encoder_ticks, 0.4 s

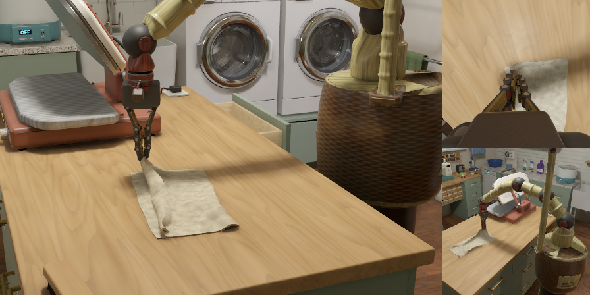R joints -51 47 22 59 0 52 114, 502 583 966, 0 0 -100, -89 -46 0, 1. Torso joints 338. Camera -306 1965 1505, 37 -87 -32, -92 -40 0
1468,2581,2295,2714,2048,2644,3344,1,338

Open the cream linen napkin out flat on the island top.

1481,2617,2283,2681,2049,2652,3512,0,338
